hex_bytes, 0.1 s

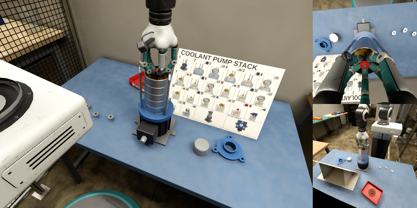R 15 292 478, 0 100 0, -17 0 99, 19, tips 0 -18 146, 17 -6 145, 10 14 145, -10 14 146, -17 -4 146. Base. Camera 584, 2 68 73, 100 -3 0

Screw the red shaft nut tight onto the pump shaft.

7FA801800801800A80F90800800800800800800800800800800800800800800800800800800
